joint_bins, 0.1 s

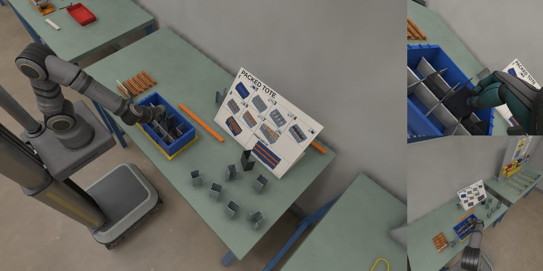R joints 20 6 -31 131 72 41 -111, 377 -203 143, 13 3 -99, 99 8 13, 0, tips 12 34 105, 17 45 105, 3 44 106. Torso joints 585. Base. Camera 78 -789 1031, 36 38 -85, 74 -68 0

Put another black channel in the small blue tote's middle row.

128 130 128 129 131 128 125 0 128 128 128 128 128 128 128 128 128 128 128 128 128
